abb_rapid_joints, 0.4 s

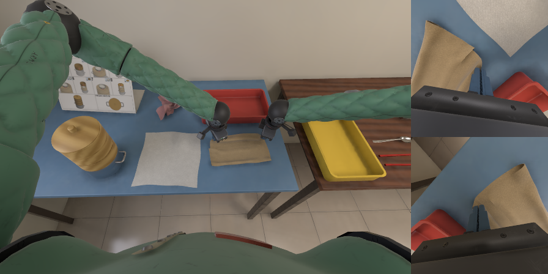R joints 83 56 -119 118 59 -59 6, 630 -277 48, 15 1 -99, -91 38 -14, 1. L joints 91 17 -126 111 65 -59 41, 619 -46 52, 16 1 -99, 88 46 15, 2. Torso joints 809. Base. Head 0 55. Camera 137 -4 756, 57 0 -82, 0 -100 0
T_ROB_R: MoveAbsJ [83.5,55.7,-118.8,118.2,58.6,-58.9,6.2], vmax, fine, tool0;
T_ROB_R: g_MoveTo 1.4;
T_ROB_L: MoveAbsJ [90.7,16.7,-125.7,110.8,65.0,-59.2,41.4], vmax, fine, tool0;
T_ROB_L: g_MoveTo 1.9;
Set_torso [808.7];
Set_base [0.0,0.0,0.0];
Set_head [0.1,54.9];

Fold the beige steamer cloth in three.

T_ROB_R: MoveAbsJ [84.6,57.2,-121.3,122.6,51.0,-58.6,2.9], vmax, fine, tool0;
T_ROB_R: g_MoveTo 0.9;
T_ROB_L: MoveAbsJ [92.2,15.3,-127.7,114.3,60.1,-60.1,39.1], vmax, fine, tool0;
T_ROB_L: g_MoveTo 1.4;
Set_torso [805.2];
Set_base [-0.1,0.1,0.0];
